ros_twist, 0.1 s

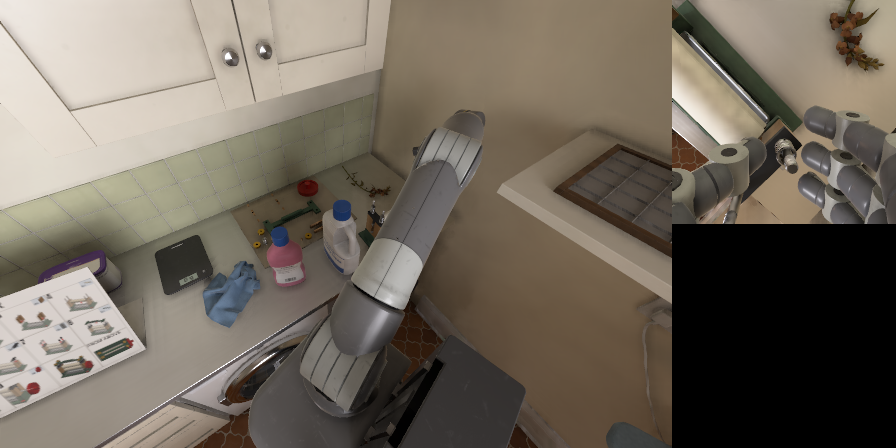R 259 -694 190, 27 6 -96, 43 -90 7, 27, tips 0 -26 176, 30 23 178, 0 24 178, -30 24 178. Base. Head -49 49. Camera -9 97 862, 43 -49 -76, -75 -66 0

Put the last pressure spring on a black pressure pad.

twist: {linear: {x: 0.008, y: 0.005, z: 0.156}, angular: {x: 0.00, y: 0.00, z: 0.00}}
gripper: {position: 0.027}
thumb: {thumb_x: 0.000, thumb_y: 0.000, thumb_z: 0.000}
index: {index_x: 0.000, index_y: 0.000, index_z: 0.000}
middle: {middle_x: 0.000, middle_y: 0.000, middle_z: 0.000}
ring: {ring_x: 0.000, ring_y: 0.000, ring_z: 0.000}
cmd_vel: {linear: {x: 0.000, y: 0.000}, angular: {z: 0.00}}
head: {pan: 0.00, tilt: 0.00}
